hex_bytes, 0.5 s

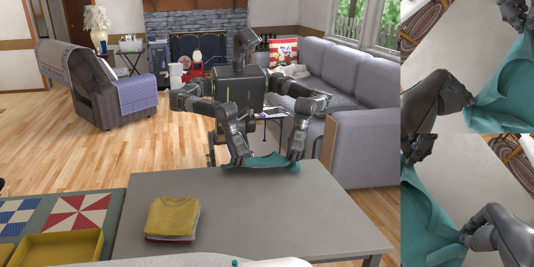R 137 649 1103, -3 94 34, 44 32 -84, 0, tips 16 39 125, 21 53 126, 4 51 125, -13 47 121, -28 49 109. L 347 649 1120, -2 94 34, 31 -32 90, 0, tips 12 -49 123, 22 -47 124, 3 -56 129, -12 -47 122, -28 -49 109. Base. Camera 1547, -2 42 91, 100 4 0

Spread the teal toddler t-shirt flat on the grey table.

7F581D80A800800800FFF8008008008008008008008008008008008008008008007F47E380A800800800FFF800800800800800800800800800800800800800800800C30801805
